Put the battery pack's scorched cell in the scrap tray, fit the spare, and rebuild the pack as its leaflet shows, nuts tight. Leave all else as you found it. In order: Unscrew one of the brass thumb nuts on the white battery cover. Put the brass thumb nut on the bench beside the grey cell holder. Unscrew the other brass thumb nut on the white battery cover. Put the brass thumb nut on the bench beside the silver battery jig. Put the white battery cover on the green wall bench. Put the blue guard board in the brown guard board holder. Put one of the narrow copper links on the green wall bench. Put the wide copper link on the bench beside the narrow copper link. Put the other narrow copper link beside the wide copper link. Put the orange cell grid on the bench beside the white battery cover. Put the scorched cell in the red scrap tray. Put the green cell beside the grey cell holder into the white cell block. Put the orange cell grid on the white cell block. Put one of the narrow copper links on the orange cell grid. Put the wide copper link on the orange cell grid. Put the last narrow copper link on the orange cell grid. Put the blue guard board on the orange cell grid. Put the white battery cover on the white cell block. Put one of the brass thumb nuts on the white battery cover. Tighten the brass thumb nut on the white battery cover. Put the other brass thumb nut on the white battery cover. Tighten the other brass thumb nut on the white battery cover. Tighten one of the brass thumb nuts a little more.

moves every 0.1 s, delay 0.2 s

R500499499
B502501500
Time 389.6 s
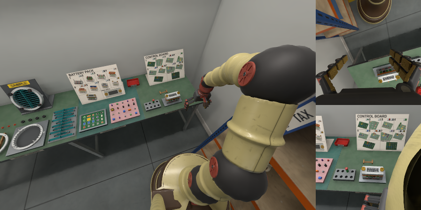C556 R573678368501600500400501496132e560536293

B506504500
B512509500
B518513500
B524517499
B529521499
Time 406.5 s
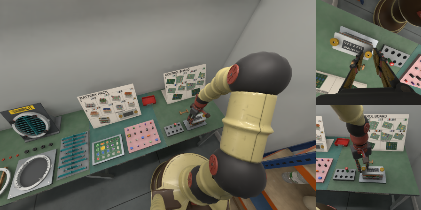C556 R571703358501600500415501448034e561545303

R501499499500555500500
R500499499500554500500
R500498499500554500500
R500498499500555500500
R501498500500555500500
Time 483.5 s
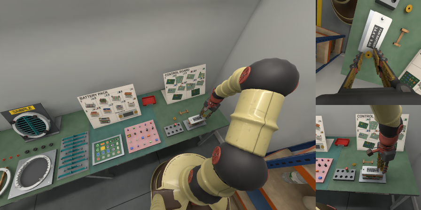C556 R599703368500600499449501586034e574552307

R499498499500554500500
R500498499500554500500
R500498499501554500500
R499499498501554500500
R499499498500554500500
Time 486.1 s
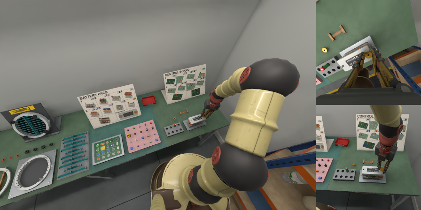C556 R599703366499600500599501487023e574551307

hold
R500498499500488500500
R500498499500475500500
R500498499500461500500
R500498499500452500500
R500498499500447500500
R500498499500446500500
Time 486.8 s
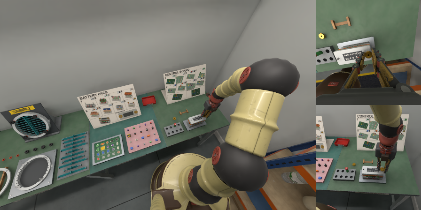C556 R599703366499600500594501535023e574551307

R500498499500446500500
R500498499500446500500
R500497499500446500500
R500497499500446500500
R500497499500445500500
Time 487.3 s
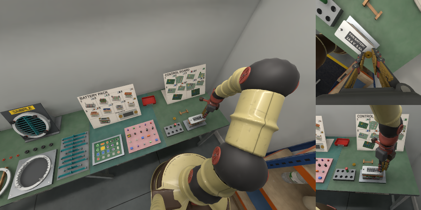C556 R600703367500600499526501597023e574551307

R500497499500445500500
R500497499500446500500
R499497499500446500500
R499497499500446500500
R499497499500446500500
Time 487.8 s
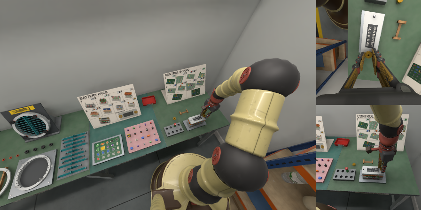C556 R599703367500600499436501577023e574551307

R499498499500446500500
R499498499500446500500
R499498499500446500500
R499498499500446500500
R499498499500446500500
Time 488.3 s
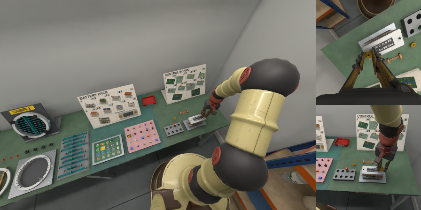C556 R598703368501600500400501493023e574552307

R499498499500446500500
R499498499500445500500
R499498499500445500500
R499498499500446500500
R499498498500446500500
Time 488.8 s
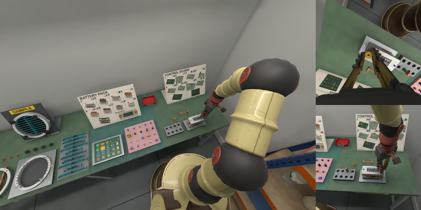C556 R598703367501600500448500414023e574552307

R500498498500446500500
R500498499500446500500
R500498499500446500500
R499498499500447500500
R500498499501455500500
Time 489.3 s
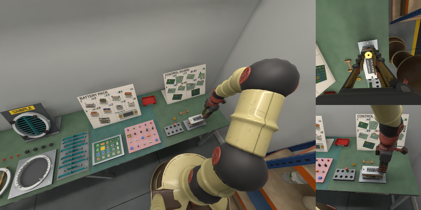C556 R598703366500600500540500408023e574552307

R500498499501466500500
R500498499500480500500
hold
R500498499500498500500
hold
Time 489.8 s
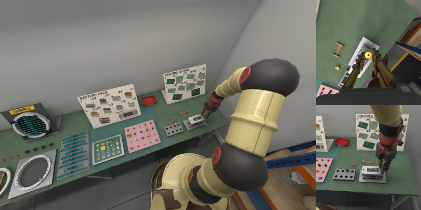C556 R598703366500600500580501439023e574552307

hold
R500498499500500500514
R500498499500500500511
hold
hold
hold
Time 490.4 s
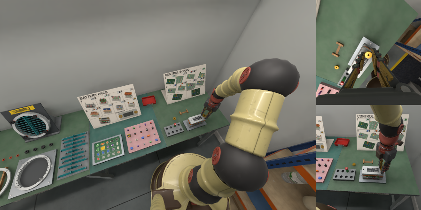C556 R599703366499600500580501440028e574552307

hold
R499499499500502500500
R499499499500512500500
R499499499500524500500
R499498499500538500500
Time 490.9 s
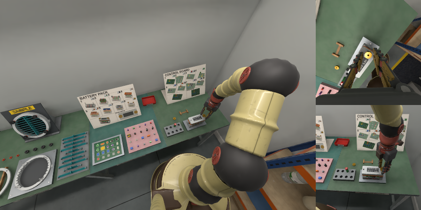C556 R598703366499600500576501435034e574552307

R499498499500548499500
R499498499500553499500
R499499499500554500500
R500498499501554500500
R500498498500554500500
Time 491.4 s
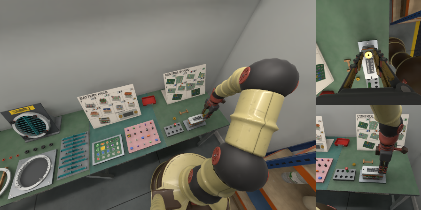C556 R598703367500600500506500400034e574552307

R499498498500554500500
R499498499500554500500
R499498499500554500500
R500498499500554500500
R500499499500554500500
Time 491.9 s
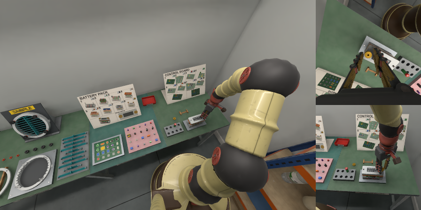C556 R598703367501600500422501437034e574551307

R500499499500554500500
R499499499500554500500
R499498499500554500500
R499498499500554500500
R499498499500554500500
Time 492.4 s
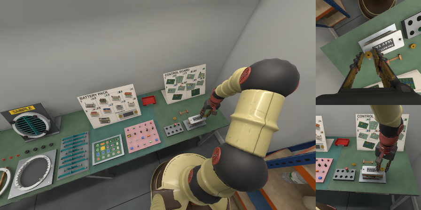C556 R599703368500600499404501527034e574552307

R499498499500554500500
R499498499500554500500
R499498499500554500500
R499498499500554500500
R500498499500554500500
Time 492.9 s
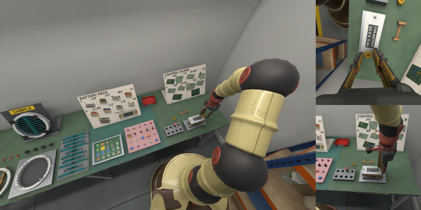C556 R599703367500600499466501594034e574552307

R500498499500554500500
R500499499500554500500
R499499499500554500500
R499499499500554500500
R499498499500554500500
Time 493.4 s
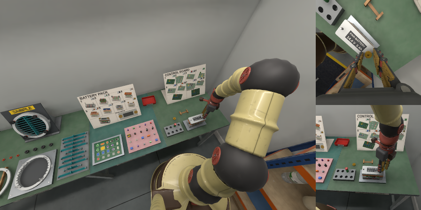C556 R600703367499600499557501582034e574552307

R499499499500554499500
R500499499500553499500
R499499499500545500500
R499498499501534500500
R499498499500519500500
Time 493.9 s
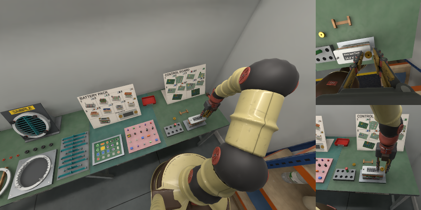C556 R599703366499600500600501505034e574552307

R500498499500508500500
R500498499
hold
hold
R499498499500500500481
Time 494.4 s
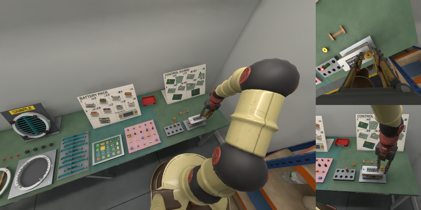C556 R599703366499600500599501488034e574552307

hold
hold
hold
hold
hold
hold
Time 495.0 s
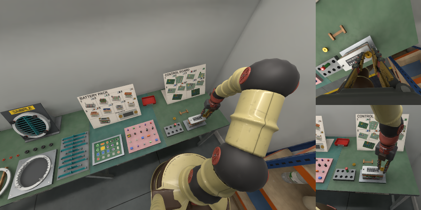C556 R599703366499600500599501487024e574552307

hold
hold
hold
R500498499500488499500
R500498499500475500490
